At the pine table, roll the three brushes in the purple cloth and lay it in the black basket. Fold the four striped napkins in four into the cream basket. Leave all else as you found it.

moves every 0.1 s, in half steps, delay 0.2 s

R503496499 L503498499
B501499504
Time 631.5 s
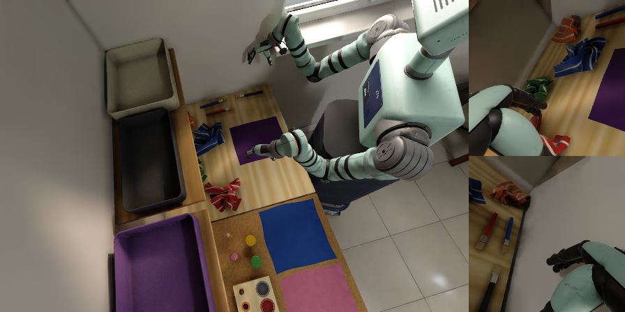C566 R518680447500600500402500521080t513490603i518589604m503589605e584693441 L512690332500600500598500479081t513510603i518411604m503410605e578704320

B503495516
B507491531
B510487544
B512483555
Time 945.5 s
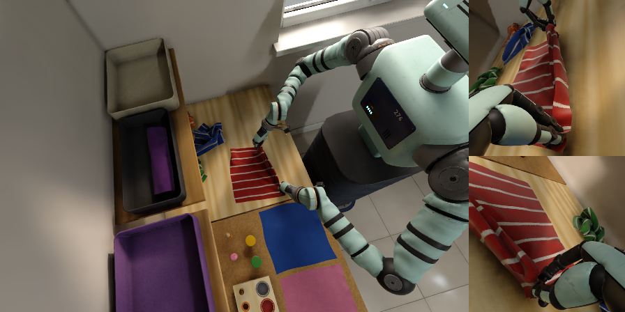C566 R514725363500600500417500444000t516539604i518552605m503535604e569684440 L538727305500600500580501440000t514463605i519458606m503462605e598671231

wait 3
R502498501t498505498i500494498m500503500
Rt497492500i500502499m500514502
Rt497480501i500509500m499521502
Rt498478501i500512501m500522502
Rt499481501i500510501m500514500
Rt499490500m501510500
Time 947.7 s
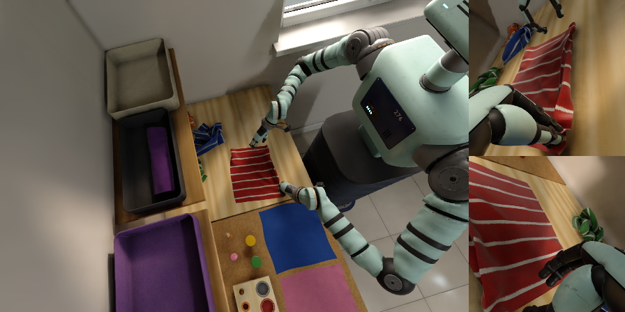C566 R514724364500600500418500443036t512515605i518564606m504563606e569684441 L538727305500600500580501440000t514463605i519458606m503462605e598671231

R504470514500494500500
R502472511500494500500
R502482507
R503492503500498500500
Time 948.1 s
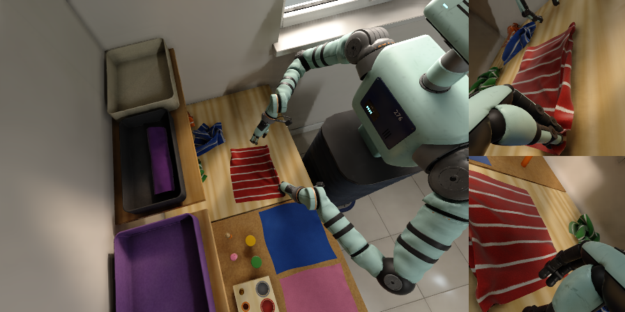C566 R515719367500600500420500439036t512515605i518564606m504563606e567680446 L538727305500600500580501440000t514463605i519458606m503462605e598671231

R502496501
hold
hold
hold
L504498501t500488496i498508497m500502499
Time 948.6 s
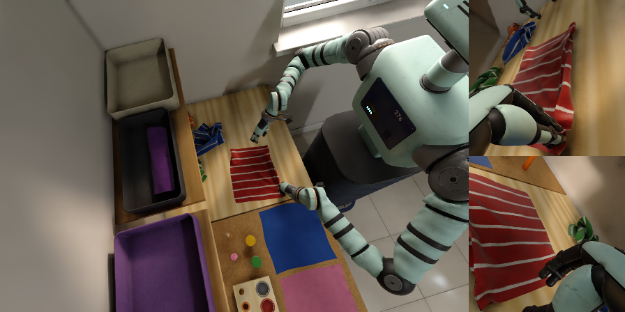C566 R515717368500600500422500438036t512515605i518564606m504563606e567678447 L538727305500600501580501440000t514463605i519458606m503462605e598671231

L506500500t499502500i499499500m500492501
L506502500t499515500i499486501m500483501
L506504500t498521500i500484500m500481501
L506504500t500517498i499481499m500486500
L506502500t500510498i499489498m500490499
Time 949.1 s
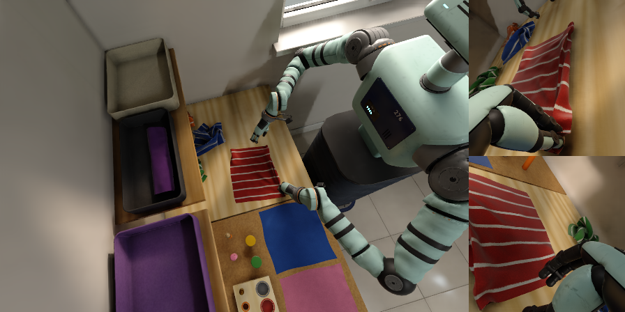C566 R515717368500600500422500438036t512515605i518564606m504563606e567678447 L539727305500600501580501440004t513469606i519453607m503452606e598671231

Lt500503499i499495500
Lm500497500
hold
Lt500499500
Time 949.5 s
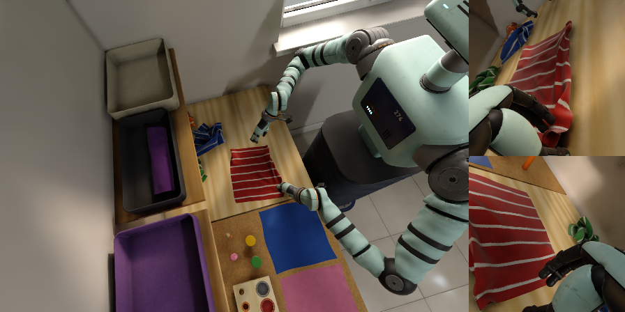C566 R515717368500600500422500438036t512515605i518564606m504563606e567678447 L540728305500600500580501440031t512483604i518439605m503439605e599672231

hold
hold
R498498499500504500500t500504500i500496500m500496500 L499486502500496500500t500497500i500504500m500503500
R492498499500506500500t500506500i500494500m500494500 L497476501500494500500t500496499i500504499m500502499
R490498499500508500500t500506500 L496474501500492500500t501488498i500509498m500504499
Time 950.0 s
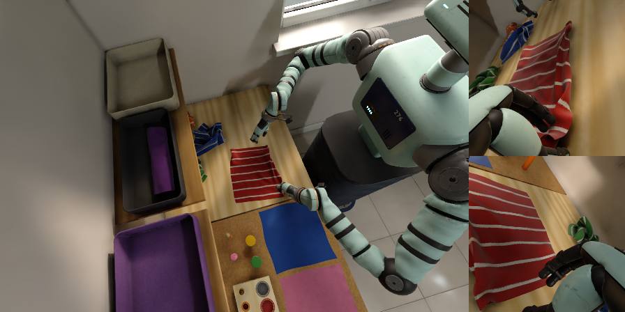C566 R515717368500600500422500438036t512515605i518564606m504563606e567678447 L540728305500600501580501441030t512482604i518439606m503439606e599672231

R491498497500508500500t501508499i500495499m500497499 L496474501500492500500t500499500i500502500m500501500
R491498497499508502500t500502500i500498500 L496474499500492500500t501494499i500505499m500503500
R489498496499508502500 L490474499500492500500t500504501i500497501m500501501
R481500494500510500500 L469482498500484500500
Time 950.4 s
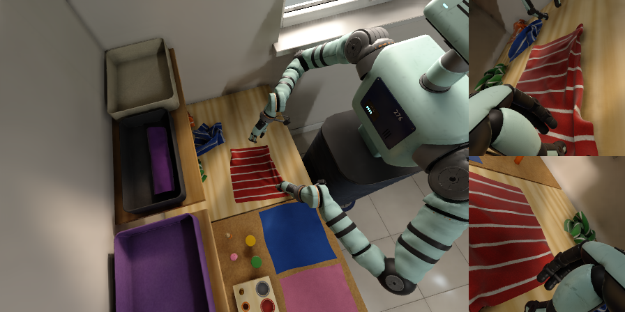C566 R512717367500600500418500443022t513522604i518557605m504558605e566679445 L539723305500600501584500445019t513475604i518446605m503442605e598671231

R473502493500514500500 L446492497498476499500
R468502494500516500500 L434496496498474499500
R467502491500516500500 L434496496499474502500
R467504491500516500500 L434494495499472502500e464502530
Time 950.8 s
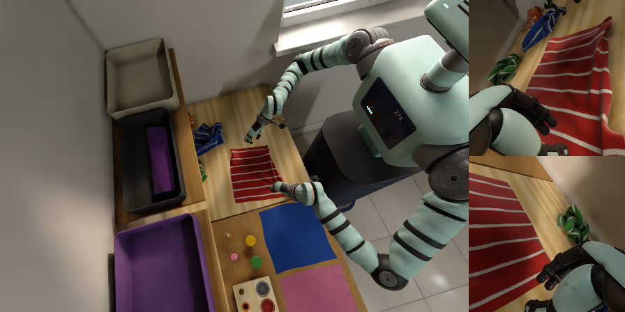C566 R507718366500600499413500451022t513522605i518557606m504558605e564681441 L530720304501600500591499458022t513478604i518443605m503443606e594672233

R467502491499516502500 L434492495499472502500
R468502494501516503500 L434492495499474502500
R468502494502516501500 L436494495499474502500
R467502491500518500500 L436494495499472502500
